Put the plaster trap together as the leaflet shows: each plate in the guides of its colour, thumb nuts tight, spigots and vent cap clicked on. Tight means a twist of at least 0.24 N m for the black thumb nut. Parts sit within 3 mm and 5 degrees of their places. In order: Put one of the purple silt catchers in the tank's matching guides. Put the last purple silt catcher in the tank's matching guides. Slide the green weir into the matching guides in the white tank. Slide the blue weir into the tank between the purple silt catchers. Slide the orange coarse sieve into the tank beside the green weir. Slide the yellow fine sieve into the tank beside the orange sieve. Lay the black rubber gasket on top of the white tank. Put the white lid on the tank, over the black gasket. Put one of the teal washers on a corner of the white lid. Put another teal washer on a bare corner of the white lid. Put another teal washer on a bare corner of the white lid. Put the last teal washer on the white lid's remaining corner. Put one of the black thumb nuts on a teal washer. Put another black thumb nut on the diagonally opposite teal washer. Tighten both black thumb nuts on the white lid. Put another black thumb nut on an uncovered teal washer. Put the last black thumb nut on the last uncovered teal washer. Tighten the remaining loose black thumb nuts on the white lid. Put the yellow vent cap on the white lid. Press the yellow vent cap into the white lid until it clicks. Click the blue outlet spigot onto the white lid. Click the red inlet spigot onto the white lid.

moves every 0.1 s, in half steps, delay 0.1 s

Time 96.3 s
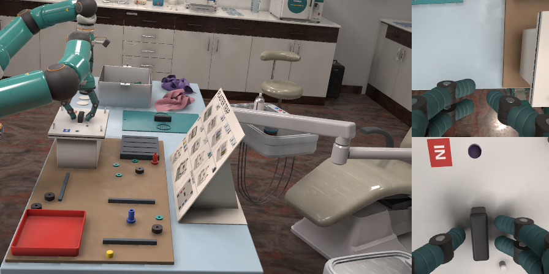C522 R413642634504600499599497511030t500476645i512523646m488523647e416595561 L405624688501600500503500400011t500515646i512487646m488487647e344590726

R500488500
R498464500
R512448499500502500500
R536448496500506500500
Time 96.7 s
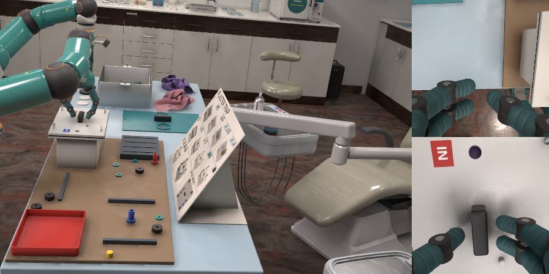C522 R413639634503600499599497511031t500476645i512524646m488524647e415593561 L405624688501600500503500400011t500515646i512487646m488487647e344590726

R567472492502510502500t500501500i500498500m500498500
R595510487502512502500t500505499i500496499m500496499
R611538484500514502500t500501500i500499500m500499500
R615546484500514502500t500506499i500495499m500495499
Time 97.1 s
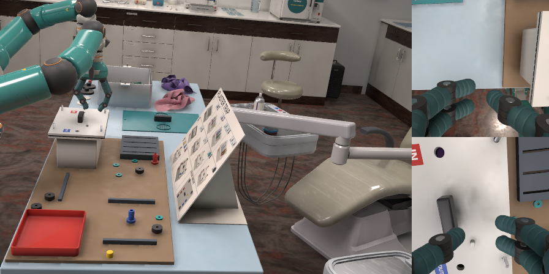C522 R426633633502600500600498504028t500477645i512522646m488522646e415592560 L405624688501600500503500400011t500515646i512487646m488487647e344590726

R611550486500514500500t500500501i500499500m500499500
R605560488500514500500t500504499i500497499m500496499
R585576491500510500500t500498501i500501501m500501501
R558594493500506500500
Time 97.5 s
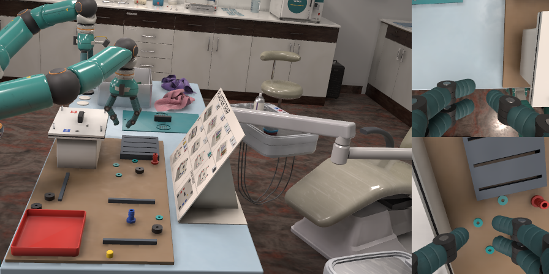C522 R452647629499600500600501492021t500480645i512519646m488519646e415602566 L405624688501600500503500400011t500515646i512487646m488487647e344590726

R532594496500504498500
R512578499m500501500
R502550502
R498520502
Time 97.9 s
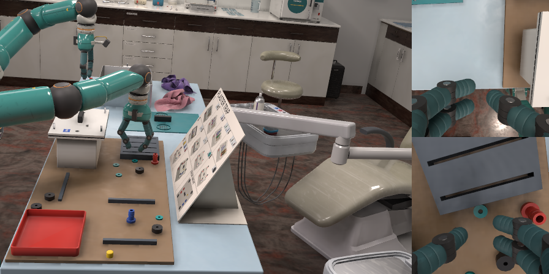C522 R458665628500600500599500490025t500478645i512521647m488521647e416611567 L405624688501600500503500400011t500515646i512487646m488487647e344590726

R500504500
hold
hold
R500518498
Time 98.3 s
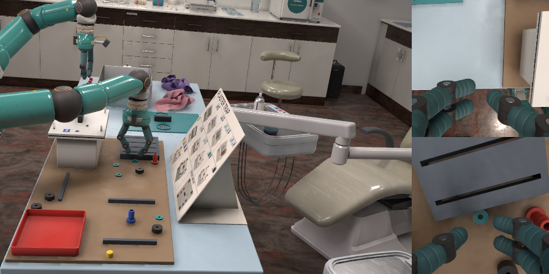C522 R458666628500600500599500490025t500478645i512521647m488521647e417611566 L405624688501600500503500400011t500515646i512487646m488487647e344590726

R502534498
R502538498
R500528500
R498514500
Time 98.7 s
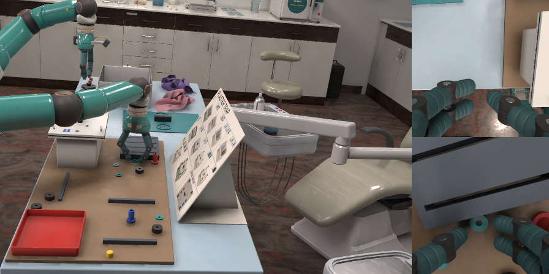C522 R459672628500600500599500490025t500478645i512521647m488521647e417614566 L405624688501600500503500400011t500515646i512487646m488487647e344590726

hold
R500504500
Rt500504500i500496500m500496500
Ri500495500m500495500
Rt500505500
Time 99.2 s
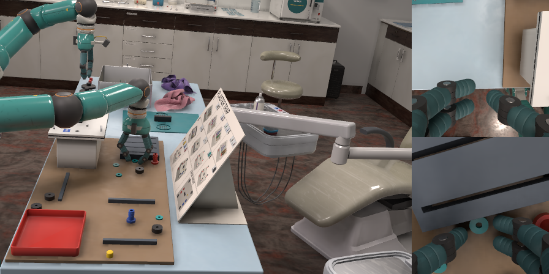C522 R459673628500600500599500490024t500479646i512521647m488519647e417615566 L405624688501600500503500400011t500515646i512487646m488487647e344590726

R498504494t500505500i500494500m500495500
R497504486t500505500i500494500m500496500
R495504476t500501500i500497500m500499500
R496504468t500504499i500497499m500497499
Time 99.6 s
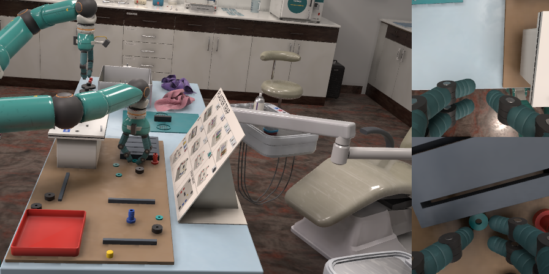C522 R458673626501600500599499490012t500485645i512516647m488514647e418615564 L405624688501600500503500400011t500515646i512487646m488487647e344590726

R496504464t500507498i500495498m500495498
R498504466t500508497i500494498m500494498
R499502478t500502499i500498499m500498499
Rt500493501i500505501m500506501
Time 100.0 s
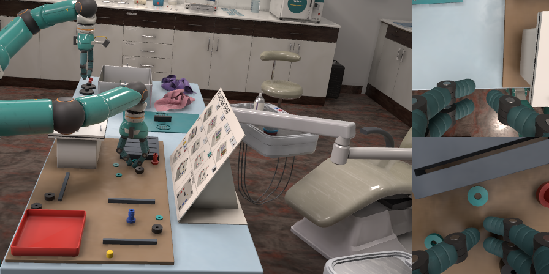C522 R458673619500600500599500490001t500492643i512510645m488509645e421615555 L405624688501600500503500400011t500515646i512487646m488487647e344590726

R498500500t500487503i500509502m500510502
Rt500488502i500510502m500510502
Rt500490502i500509502m500509502
Rt500492501i500507501m500507501
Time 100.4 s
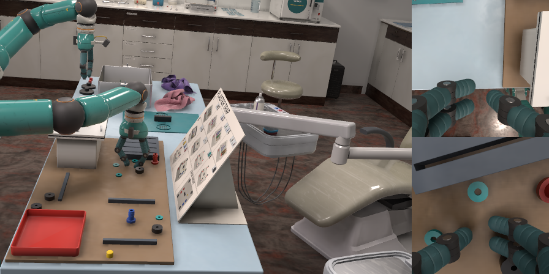C522 R458673619500600500599500490018t500482645i512517646m488517646e421615554 L405624688501600500503500400011t500515646i512487646m488487647e344590726

Rt500494501i500506501m500506501
R500502500t500495501m500505501
R502490500
R502474500t500501500i500499500m500499500
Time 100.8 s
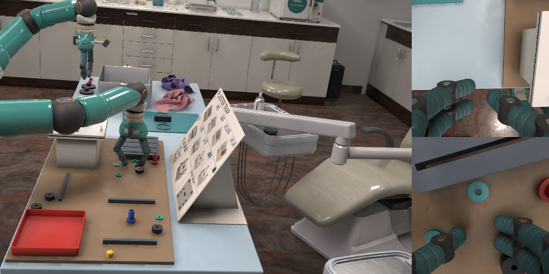C522 R458672619500600500599500490030t500476646i512522647m488522647e421614554 L405624688501600500503500400011t500515646i512487646m488487647e344590726

R500464500t500507498i500494498m500494498
R500466500t500511497i500491498m500491498
R500480500t500501500i500499500m500499500
Rt500498501
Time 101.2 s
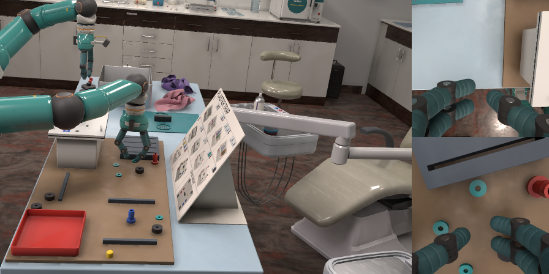C522 R458666619500600500599500490016t500483644i512516645m488516646e421611554 L405624688501600500503500400011t500515646i512487646m488487647e344590726

hold
hold
R503504522
R504510542
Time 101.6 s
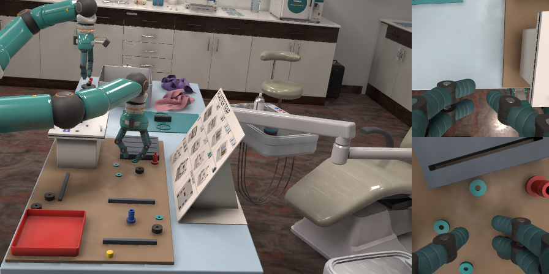C522 R458666619500600500599500490022t500480645i512519646m488519646e421611554 L405624688501600500503500400011t500515646i512487646m488487647e344590726

R504520544
R502526532
R501528516
R502524506
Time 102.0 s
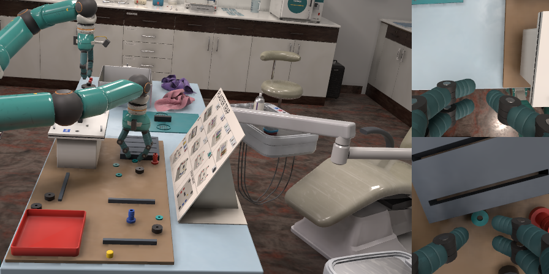C522 R458671628500600500599500490023t500479645i512519646m488519646e417614566 L405624688501600500503500400011t500515646i512487646m488487647e344590726

R500514502
R500504500
hold
R500500500t500504500i500496500m500496500
Rm500495500
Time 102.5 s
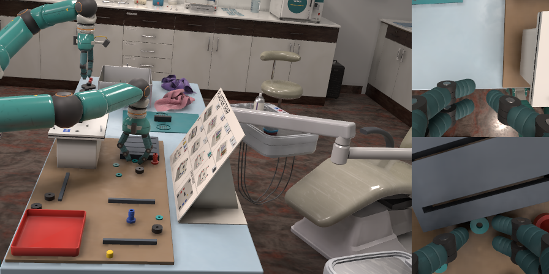C522 R459673628500600500599500490023t500479645i512519646m488519646e417615566 L405624688501600500503500400011t500515646i512487646m488487647e344590726

Rt500504500i500495500
Rt500504500i500495500m500495500
Rt500504500i500495500m500495500
Rt500504500i500495500m500495500
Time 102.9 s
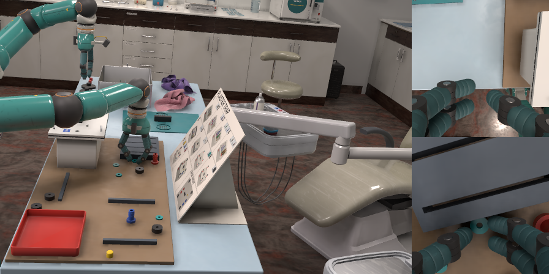C522 R459673628500600500599500490013t500484645i512515647m488515647e417615566 L405624688501600500503500400011t500515646i512487646m488487647e344590726

Rt500504500i500495500m500495500
Rt500502500i500499500m500495500
Rt500499500m500495500
Rt500501500i500498499m500499500
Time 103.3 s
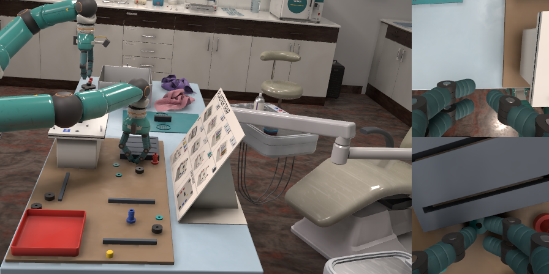C522 R459673628500600500599500490005t500488645i512511647m488509647e417615566 L405624688501600500503500400011t500515646i512487646m488487647e344590726

Rt500505498i500494498m500497498
Rt500506498
Rt500506498i500494498
Rt500505498m500498499
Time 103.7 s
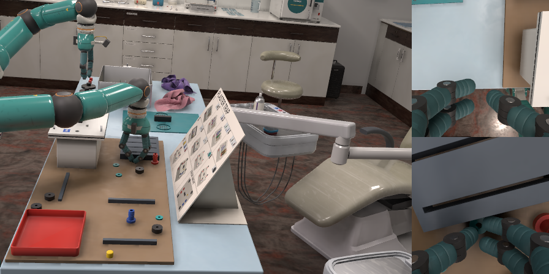C522 R459673628500600500599500490001t500490645i512510646m488505645e417615566 L405624688501600500503500400011t500515646i512487646m488487647e344590726

R500502496t500506498i500494498
R499502490t500506497i500493497m500498499
R499502484t500507497i500492497m500498499
R499502480
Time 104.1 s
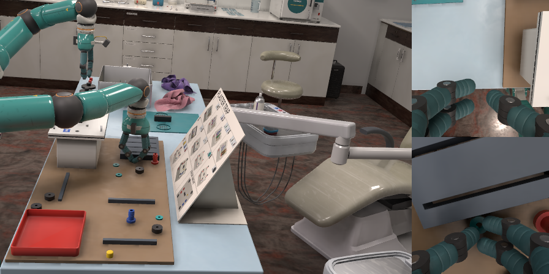C522 R458673626500600500599500490000t500490645i512510647m488503644e418615563 L405624688501600500503500400011t500515646i512487646m488487647e344590726

R497502476t500508496i500491496m500497499
R495502474t500509496i500490496
R497502474t500510495i500489496m500497499
R497502476
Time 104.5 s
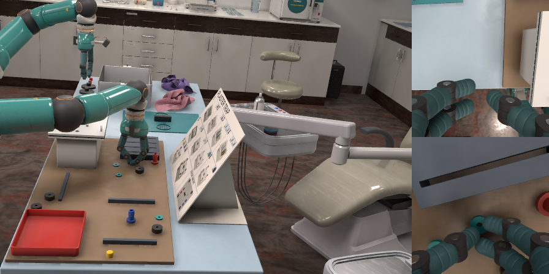C522 R458673622501600500599499490000t500491644i512511647m488501644e420614558 L405624688501600500503500400011t500515646i512487646m488487647e344590726

R499500484t500507497i500492497m500501500
R500494494t500499500i500498499m500508502
R502486500t500493501i500504500m500514503
R502476502m500511503
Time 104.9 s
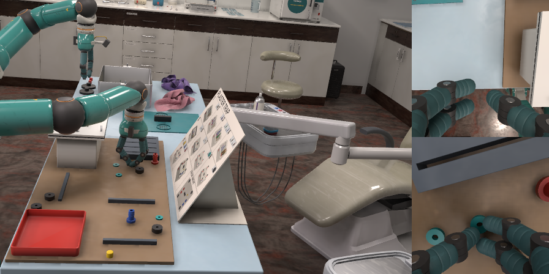C522 R457672619500600500599500490000t500490644i512511647m488505644e421614554 L405624688501600500503500400011t500515646i512487646m488487647e344590726

R500468502t500489501i500510500m500513501
R500468500
R500480500t500495500i500505500m500506500
hold
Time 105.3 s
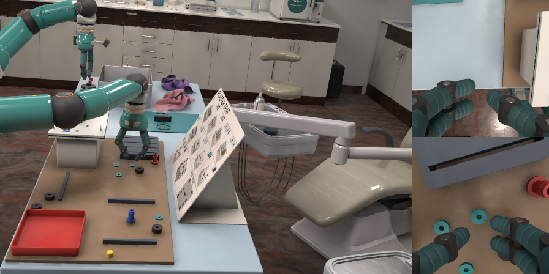C522 R458666619500600500599500490021t500480645i512519646m488518646e421611554 L405624688501600500503500400011t500515646i512487646m488487647e344590726

hold
R500500500
R500496500
R500474500
R500448500
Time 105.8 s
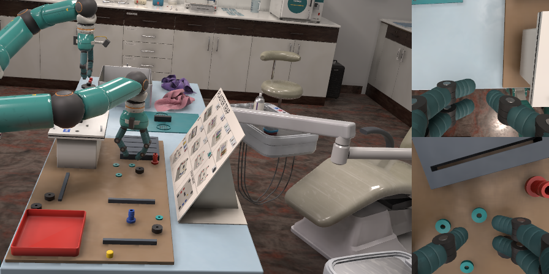C522 R457665619500600500599500490023t500479645i512520647m488520646e421610554 L405624688501600500503500400011t500515646i512487646m488487647e344590726

R500420500
R500402500
R500412500
R500436500
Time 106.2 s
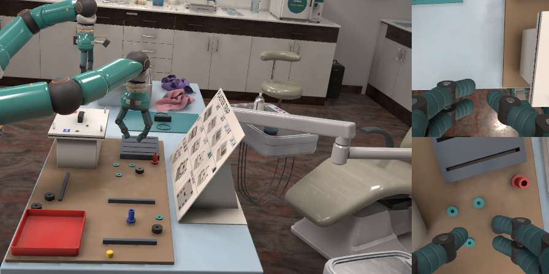C522 R457647619500600500599500490023t500479645i512520647m488520646e419602556 L405624688501600500503500400011t500515646i512487646m488487647e344590726

R500464500
hold
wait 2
Rt500497501i500503501m500503501
Rt500485505i500516504m500516504
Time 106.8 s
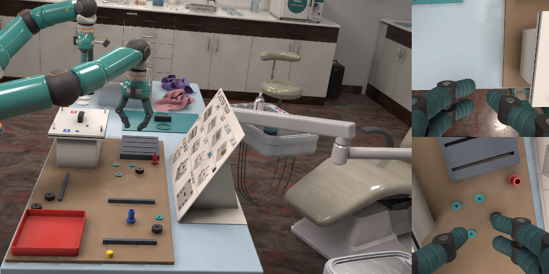C522 R457640619500600500599500490023t500479645i512520647m488520646e417597558 L405624688501600500503500400011t500515646i512487646m488487647e344590726

Rt500467505i500535504m500535504
Rt500453500i500542501m500542501
Ri500539496m500539496
Rt500478495i500525495m500525495
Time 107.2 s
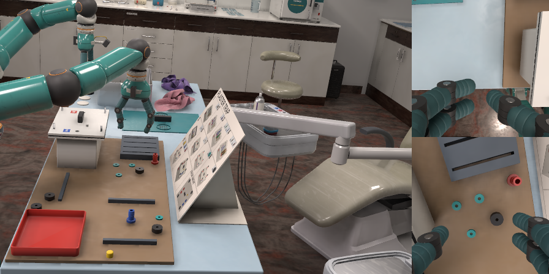C522 R457640619500600500599500490082t500450651i512549652m488549651e417597558 L405624688501600500503500400011t500515646i512487646m488487647e344590726

Rt500488496
hold
Rt500496499
Rt500499500
